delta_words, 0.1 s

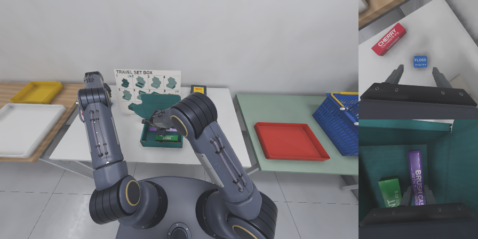R -97 684 425, 1 94 34, 4 -34 94, 29. L -525 623 638, -29 92 24, 65 1 76, 77. Base. Camera 710, 0 80 59, 100 0 0

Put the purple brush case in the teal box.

R down 2 tipaway 0 close 10 L left 2 down 1 away 6 tipaway 1 ccw 1 open 4
